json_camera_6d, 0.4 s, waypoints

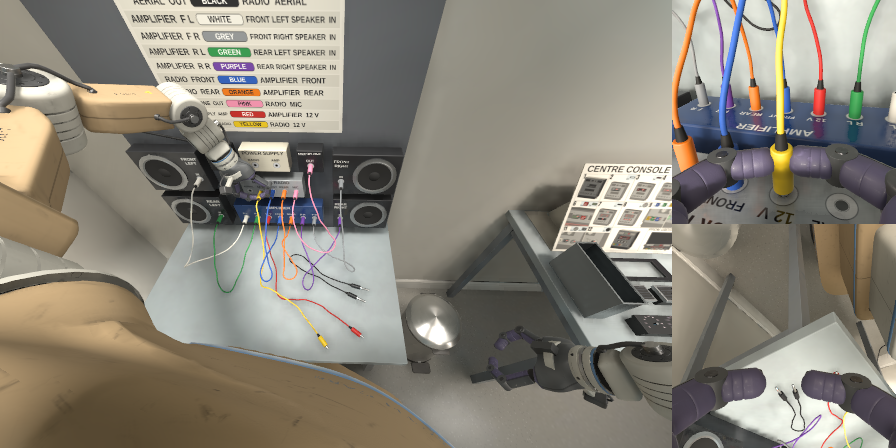R 326 269 481, -33 35 88, -66 58 -48, 20, tips 0 -19 130, 0 18 131. L -230 -77 706, 30 54 78, -95 16 26, 6, tips 0 10 128, 0 -12 129. Base. Head 26 50. Camera 714, 0 -64 -77
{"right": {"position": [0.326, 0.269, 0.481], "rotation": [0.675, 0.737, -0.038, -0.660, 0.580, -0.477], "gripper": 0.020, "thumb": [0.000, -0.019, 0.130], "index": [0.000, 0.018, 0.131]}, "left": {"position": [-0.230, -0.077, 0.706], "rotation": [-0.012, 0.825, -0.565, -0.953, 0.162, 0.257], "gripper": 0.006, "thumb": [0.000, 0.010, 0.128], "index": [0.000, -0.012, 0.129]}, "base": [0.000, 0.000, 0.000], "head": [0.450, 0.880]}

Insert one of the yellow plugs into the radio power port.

{"right": {"position": [0.327, 0.269, 0.481], "rotation": [0.674, 0.738, -0.038, -0.660, 0.579, -0.478], "gripper": 0.020, "thumb": [0.000, -0.019, 0.130], "index": [0.000, 0.018, 0.131]}, "left": {"position": [-0.229, -0.087, 0.712], "rotation": [-0.010, 0.828, -0.561, -0.953, 0.162, 0.256], "gripper": 0.000, "thumb": [0.000, -0.003, 0.119], "index": [0.000, 0.008, 0.116]}, "base": [0.000, 0.000, 0.000], "head": [0.449, 0.880]}
